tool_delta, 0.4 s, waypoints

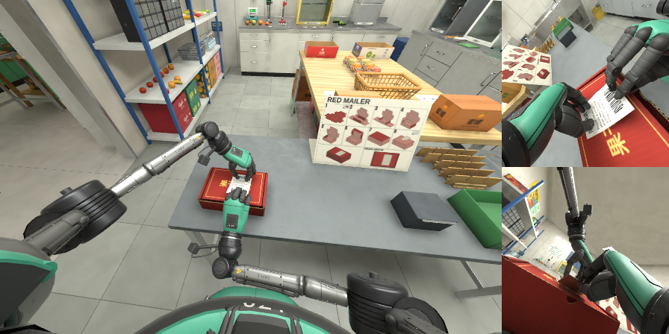R -52 485 321, 14 37 92, 5 -93 37, 0, tips 17 37 124, 23 48 125, 4 49 125, -12 47 121, -27 49 109. L -37 502 403, 0 100 0, -99 0 15, 20, tips 15 -30 124, 21 -64 125, 5 -64 125, -13 -65 122, -27 -67 110. Base. Head 6 44. Camera 588, 0 74 67, 100 1 0

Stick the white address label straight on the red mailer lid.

R500497488500500500502t500497500i501503501m500504500r500504500l500504500 L500501504500500500503t500501500i500499501m499498501r500500500l500500500 B500500500
